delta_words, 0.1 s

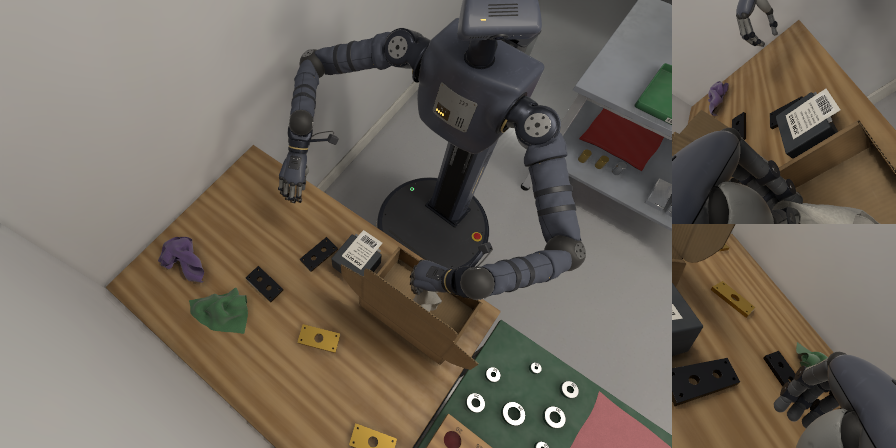R -170 1213 714, -4 99 -17, -23 -17 -96, 35, tips 15 22 124, 21 72 125, 4 72 125, -13 72 122, -28 74 109. L 185 1160 398, -2 100 1, 84 2 -55, 0, tips 13 -40 124, 21 -51 126, 3 -52 126, -13 -47 122, -27 -49 110. Base. Camera 1386, -4 89 44, 100 5 0

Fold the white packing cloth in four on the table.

R right 0t500499500i500501500m500500500r500500500l500500500 L left 2 up 33 away 6 tipaway 1 ccw 4 tipleft 1t506469485i498519491m502510495r500500500l500500500 B500500500
